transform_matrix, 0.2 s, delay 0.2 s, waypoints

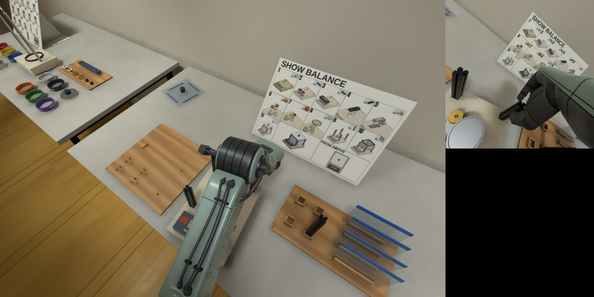R 605 274 129, 2 -1 -100, 96 29 1, 18, tips 19 30 149, 20 82 150, 8 52 88, -13 49 79. Base. Camera 347 68 661, 34 50 -79, 80 -60 -3
matrix: -0.290 0.957 0.017 0.605 0.957 0.290 -0.007 0.274 -0.011 0.014 -1.000 0.129; gripper: 0.018; thumb: 0.019 0.030 0.149; index: 0.020 0.082 0.150; middle: 0.008 0.052 0.088; ring: -0.013 0.049 0.079
base: 0.000 0.000 0.000

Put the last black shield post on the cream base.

matrix: -0.290 0.957 0.014 0.604 0.957 0.290 -0.009 0.274 -0.013 0.011 -1.000 0.147; index: 0.020 0.081 0.150; middle: 0.008 0.053 0.089; ring: -0.013 0.049 0.080
